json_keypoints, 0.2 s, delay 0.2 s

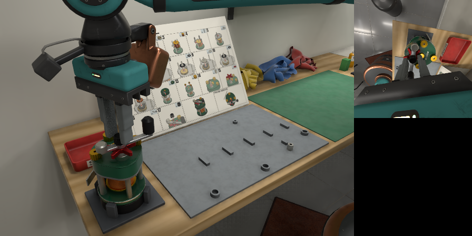R 784 336 171, 0 0 -100, 95 -31 1, 25. Camera 579 667 409, 26 -83 -49, -96 -29 -2
{"arm": {"points": [783.6, 336.5, 291.4, 762.9, 342.8, 171.3, 805.4, 329.0, 171.6]}}

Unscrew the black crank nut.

{"arm": {"points": [783.0, 336.8, 290.8, 767.5, 341.5, 170.7, 799.6, 331.0, 170.9]}}
